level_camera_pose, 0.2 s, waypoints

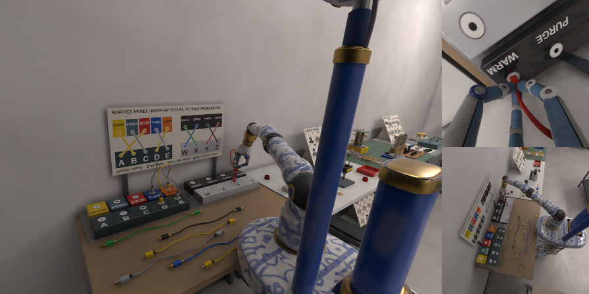R 131 527 1312, -27 96 12, -87 -29 40, 5, tips 0 -9 143, 9 7 146, -8 8 146. Base. Camera 611, 2 30 95, 100 -6 0
R533632578473596512413471540005t500500500i500500500m500500500 B500500500

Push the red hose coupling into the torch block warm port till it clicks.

R533635578474596511413472541000t500507496i481487487m518487487
